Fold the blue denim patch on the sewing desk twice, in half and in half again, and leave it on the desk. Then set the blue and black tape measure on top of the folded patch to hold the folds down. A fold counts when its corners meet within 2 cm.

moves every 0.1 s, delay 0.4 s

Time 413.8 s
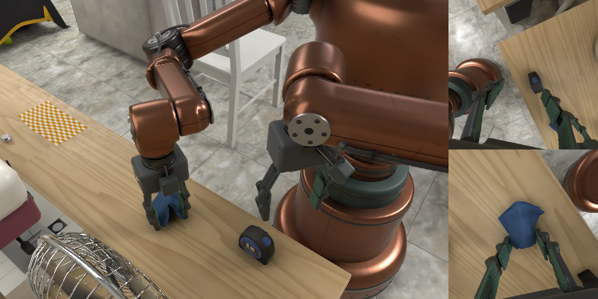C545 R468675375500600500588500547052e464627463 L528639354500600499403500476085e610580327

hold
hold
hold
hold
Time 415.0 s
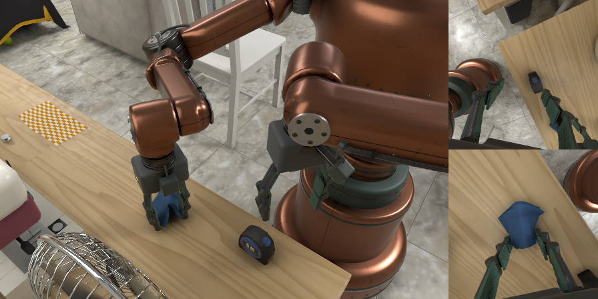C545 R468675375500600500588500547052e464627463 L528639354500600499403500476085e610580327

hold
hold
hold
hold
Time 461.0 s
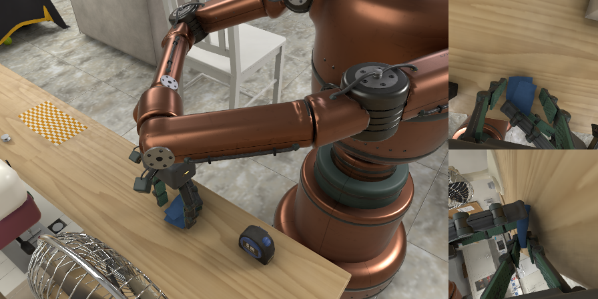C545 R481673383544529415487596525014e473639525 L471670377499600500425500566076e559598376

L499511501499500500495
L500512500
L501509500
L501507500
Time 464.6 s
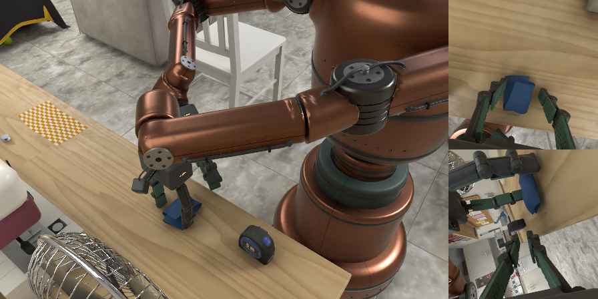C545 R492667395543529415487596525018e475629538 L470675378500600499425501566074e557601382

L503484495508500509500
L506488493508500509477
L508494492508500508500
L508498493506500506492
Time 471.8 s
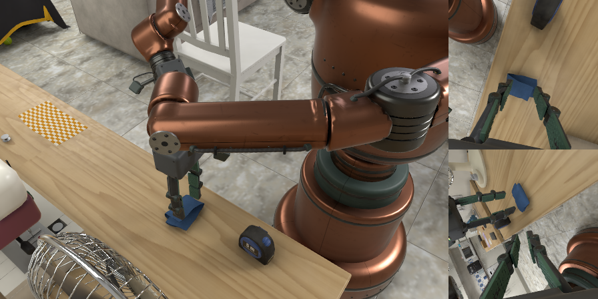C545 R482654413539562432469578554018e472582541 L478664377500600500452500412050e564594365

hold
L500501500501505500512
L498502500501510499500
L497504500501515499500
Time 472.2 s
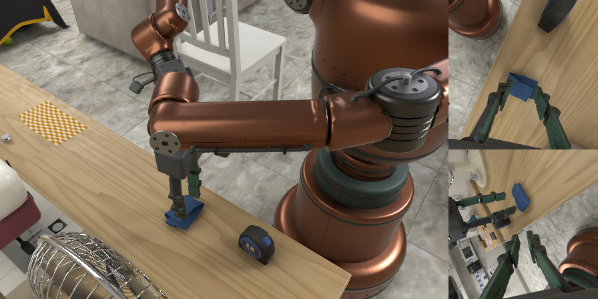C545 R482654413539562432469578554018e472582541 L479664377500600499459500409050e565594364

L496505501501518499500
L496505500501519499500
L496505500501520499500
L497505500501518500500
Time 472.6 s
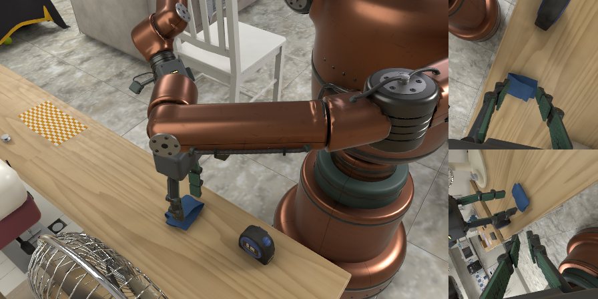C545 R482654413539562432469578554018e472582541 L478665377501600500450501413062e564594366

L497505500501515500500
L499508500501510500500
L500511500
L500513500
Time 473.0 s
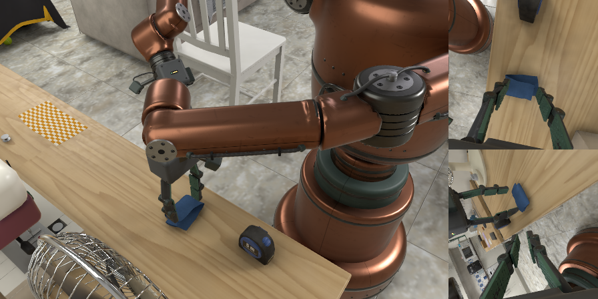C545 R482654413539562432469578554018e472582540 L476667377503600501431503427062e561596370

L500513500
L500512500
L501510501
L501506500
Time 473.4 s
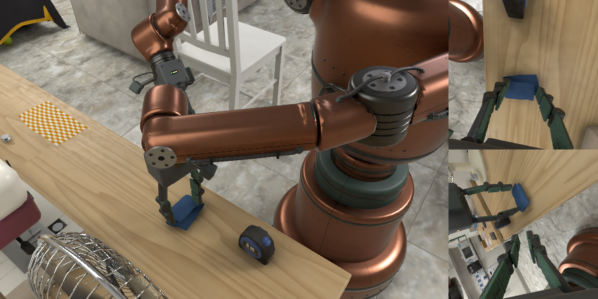C545 R482654413539562432469578554018e472582540 L476670377503600502425504434062e561597371

hold
R501500500
hold
hold
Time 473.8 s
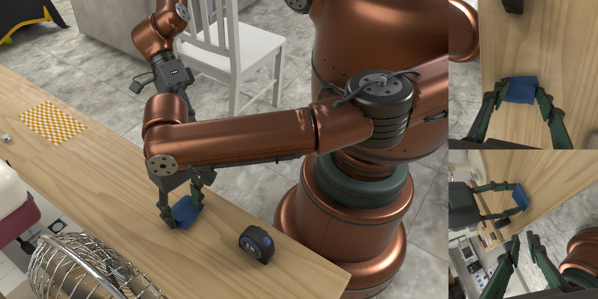C545 R482654413539562432469578554018e472582541 L476674377503600502425504434062e561600372

L502503501500500500504
L502503501500500500507
L503503501
L503503501500500500503
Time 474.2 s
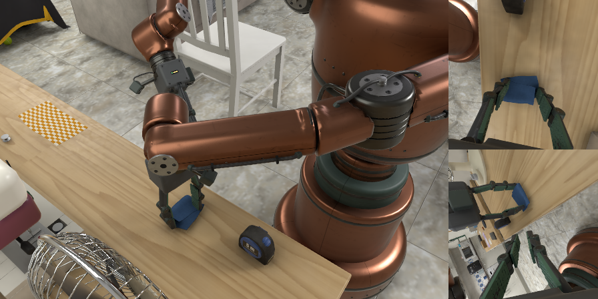C545 R482654413539562432469578554018e472582541 L476674377503600502425503434062e561600372

L503503502
L503502502
hold
hold
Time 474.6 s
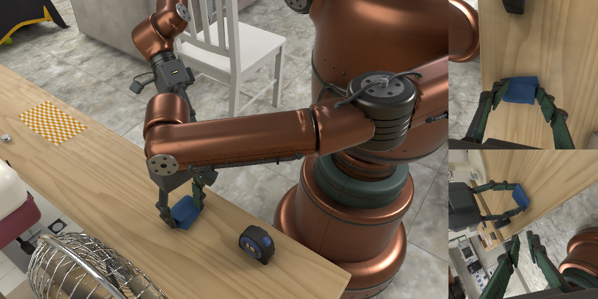C545 R482654413539562432469578554018e472582541 L476674378503600502425503434072e561600371

hold
R493503494500499500481 L502503501500500500504
R486507488500497500500e491542495 L503504502500500500508
R479510481499495500500 L504504502e503505495
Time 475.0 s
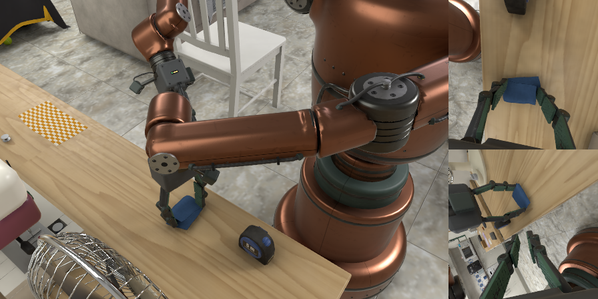C545 R482654413539562432469578554018e472582541 L477674378502600502425503434072e562600370

R476513478499494499500 L503503501500500500504
R475512475499493500500 L504503502
R477514474499493500500 L504503503500500500504
R478514473499492500500 L504503503
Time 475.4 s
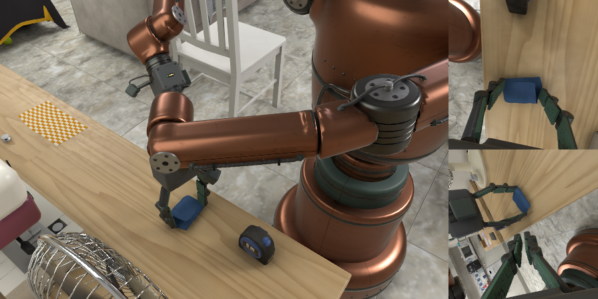C545 R478656410541562433468579553000e470593539 L477675379502600501425502434081e562601368

R479515473500492500500 L504502502500499499504
R481515475500492500500 L504503502
R483515477499492500500 L504502502501500499500
R486515479499492500500
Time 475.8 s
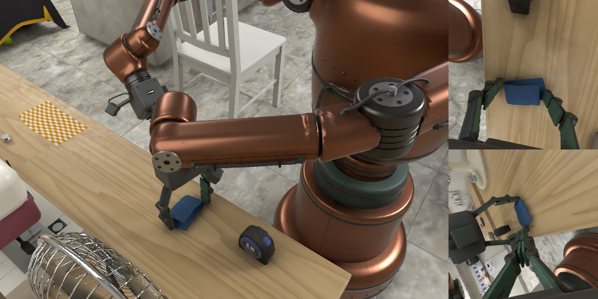C545 R471660402547561436465579549000e466608531 L478675379501600501425501434091e563601368

R489515482499492500500
R493514484499492500500
R495513486499492500500
R498511489500493500500
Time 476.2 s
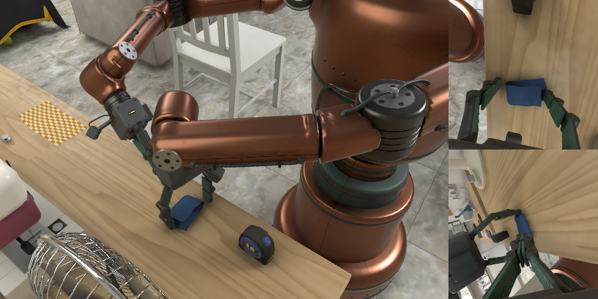C545 R463666393555559442460580544000e462623514 L479675380501600501425501434096e564601367

R499511491500493500500
R501509493500494500500
R503507494499495500500
R505505494
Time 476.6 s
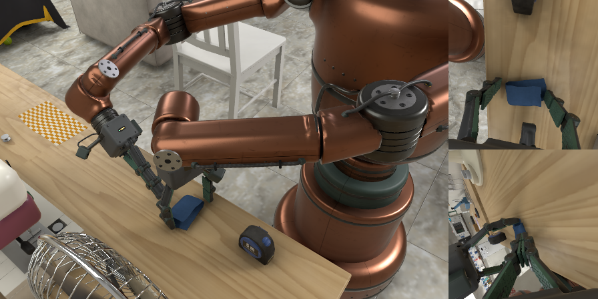C545 R461671388561558447456581539000e462628502 L479675380501600501425501434096e564601366

R506502494
R506501494
R507499495
R506500495
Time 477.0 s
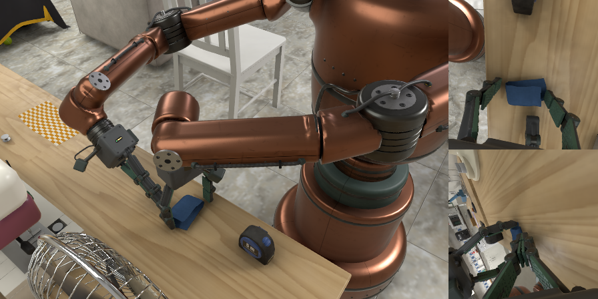C545 R462674386565558451454582535000e462631497 L479675380501600501425501434096e564601366

R505499495
R505500496
R505500496
R505500497
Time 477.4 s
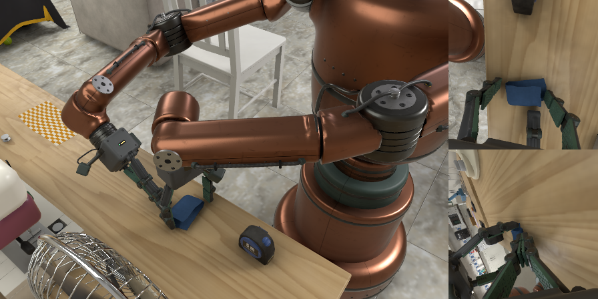C545 R463674384565558451454582535000e462631496 L479675380501600501425501434096e564601366

R504500497
hold
hold
hold
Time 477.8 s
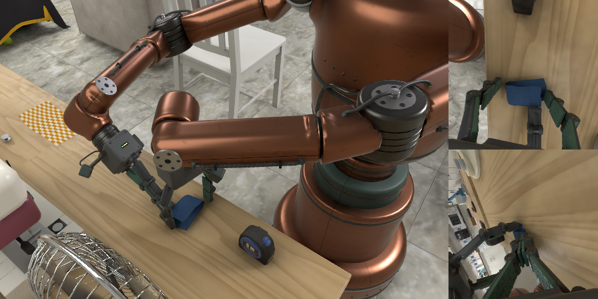C545 R465674382565558450454582535000e462632495 L479675380501600501425501434096e564601366

R501498500
R502497499
R503497499
R503499498
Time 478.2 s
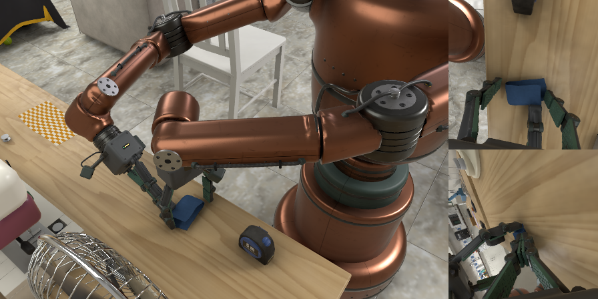C545 R466674382565558450454582535000e462632495 L479675380501600501425501434096e564601366

R503501498
R502503499
hold
R501502500
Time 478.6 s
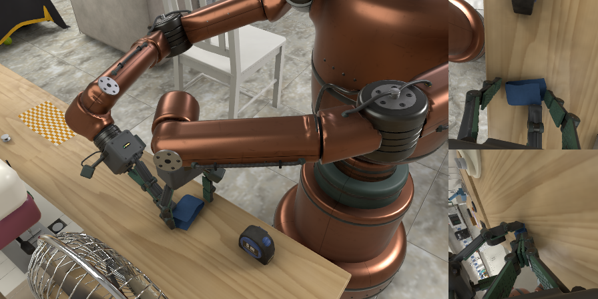C545 R466673381565558450454581535000e462632495 L479675380501600501425501434096e564601366

hold
hold
hold
R499495500
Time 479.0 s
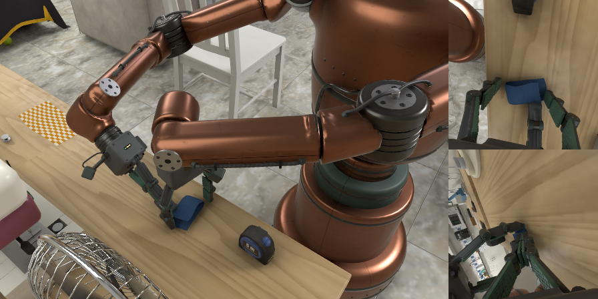C545 R467674381565558450454582535000e462632495 L479675380501600501425501434096e564601366

R498490501
R495485503
R493482506
R489480510
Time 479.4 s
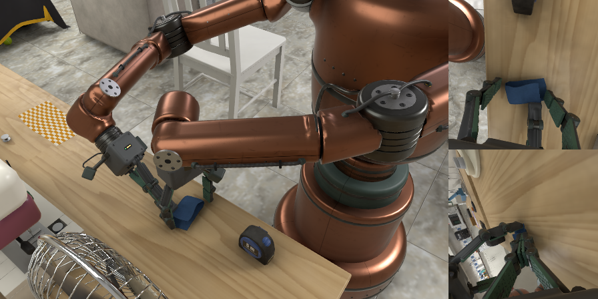C545 R467674381565558451454582535000e462632495 L479675380501600501425501434096e564601366

R487480513
R490486510e496488506
hold
R499498501
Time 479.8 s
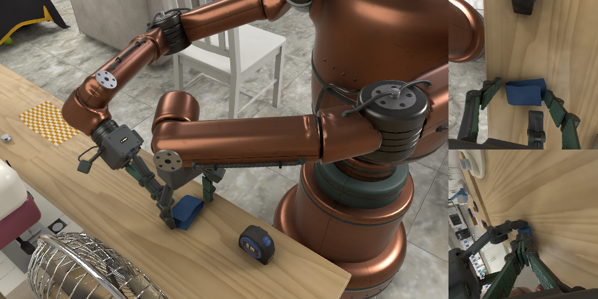C545 R465669383565558450454581535000e461630495 L479675380501600501425501434096e564601366

hold
hold
L503498500
L503493500
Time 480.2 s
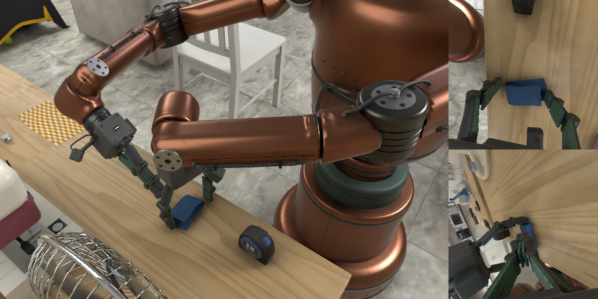C545 R461665386565558450454582535000e460626498 L479675380501600501425501434096e564601366

L502485500
L501478499
L502472498
L504470497
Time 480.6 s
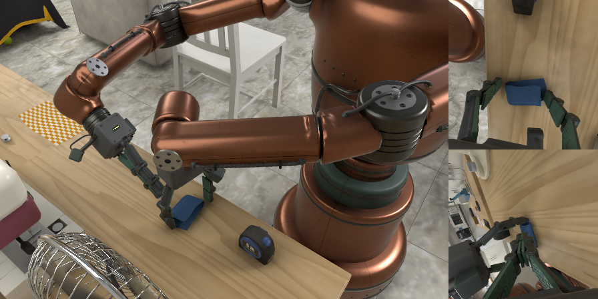C545 R461665386565558450454582535000e460626498 L479675380501600501425502434096e564601366

L506469495
L508470494
L507479496
hold
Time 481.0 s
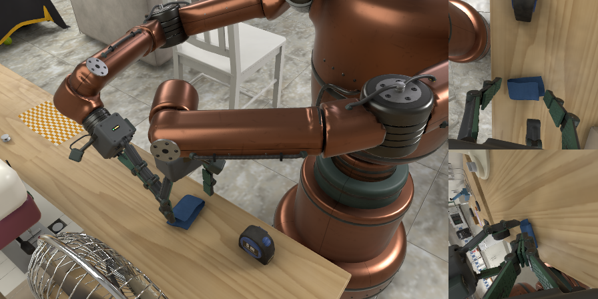C545 R461665386565558450454582535000e460626498 L480666380502600501425502434096e564596365

hold
hold
hold
hold
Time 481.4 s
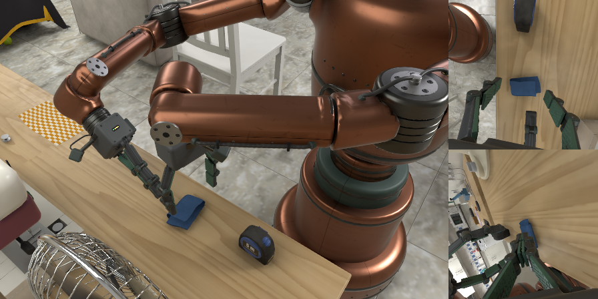C545 R461665386565558450454582535000e460626498 L481658378502600501425502434096e566592362

hold
hold
hold
R500494506502500502500 L507500496500499500503
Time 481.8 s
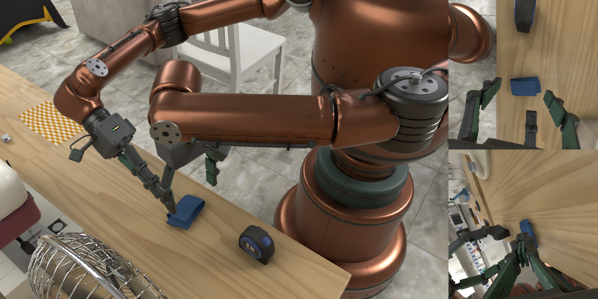C545 R461665386565558450454582535000e460626498 L481658378502600501425503434096e566592362

R499488513504500504500 L514500492500498500496
R498483519505500507500 L521499487
R499481522506500508540 L525499485500498501489
R498479526506500508540 L527500484499497501500
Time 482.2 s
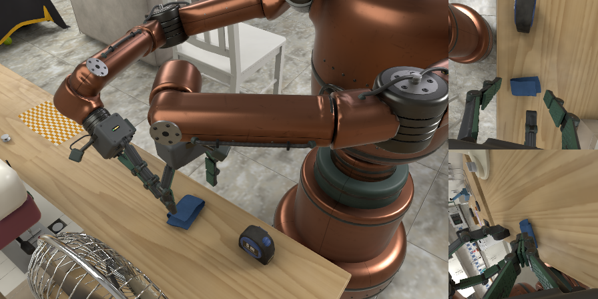C545 R461665386565558451454581536000e460626498 L482658378502600501425503434096e566592362

R497478528507500509540 L529501483499496500496
R496478530507500509540 L530501482500496500500
R495478531508499510540 L530502482500496500496
R495479533509499510540 L530505482500496500500
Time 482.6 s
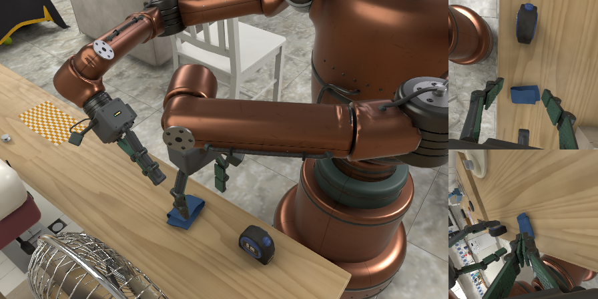C545 R460659393559567455447574541008e459618505 L490659373501600501427501431088e574591352

R495479534509499511540 L529506483500495500497
R495479534509500511540 L526507484500495500500
R495479534509500511540 L524508485500496500497
R495480533509500511540 L521509486500497499500
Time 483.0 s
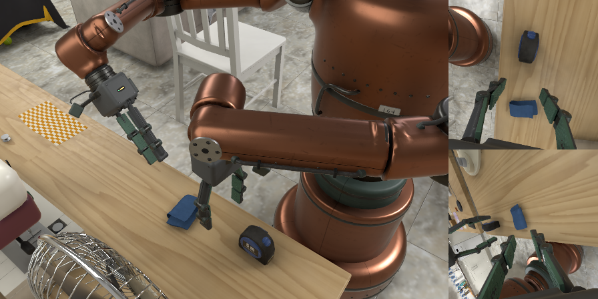C545 R458651404550578462438563547044e459607512 L500659367500600500431500428079e583591342

R495482532509500510540 L518510487500498499497
R496485532508499510540 L515510489
R496488530508499510540 L513510491500499500500
R497490528507500509540 L510510492500500500497
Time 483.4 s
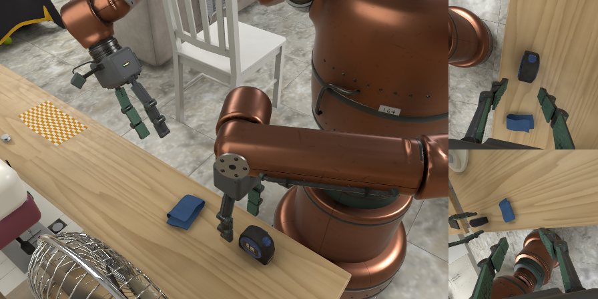C545 R456644416538587470431549553080e461596520 L508662361500600500435500424071e592593336

R497491526507500508500 L509510494500500500495
R497493523506500507500 L507509495
R497495520505500506500 L505508497
R498497513 L503505498
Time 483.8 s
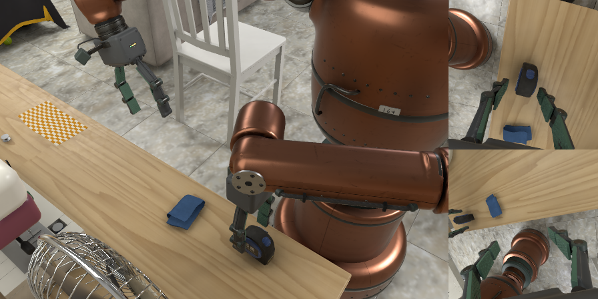C545 R455640426529593478426536557111e463588525 L513665358500600500436500423065e595594333

R500499506502500502500
hold
hold
hold
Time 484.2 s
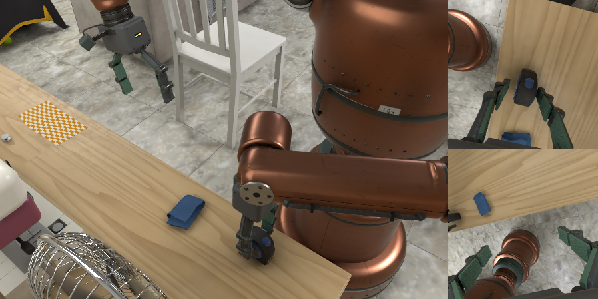C545 R454637434520597484423526559138e467578530 L515669356500600500436500424062e598596332

L501499500500500500464
hold
hold
hold
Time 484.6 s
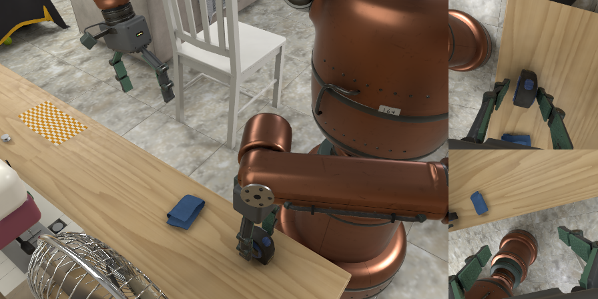C545 R454637434519597485423525559138e467579530 L515669356500600500436500424062e598596332

hold
hold
hold
hold
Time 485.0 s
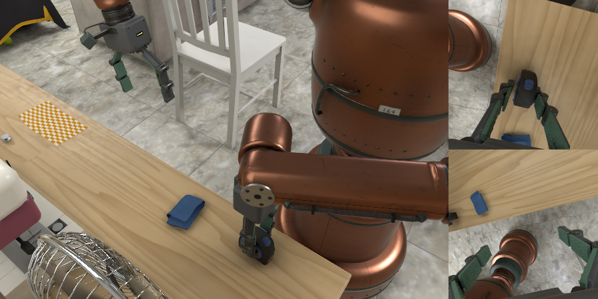C545 R454637434520597485423525559138e467579530 L515669356501600500436500424035e598596332

L500500500500500500494
hold
hold
hold
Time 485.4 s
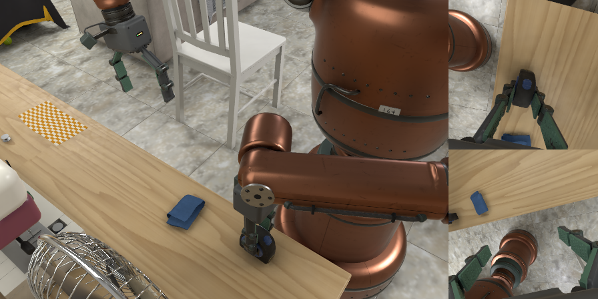C545 R454637434520597485423525559138e467579530 L515669356501600500436500424032e598596332

hold
hold
hold
hold
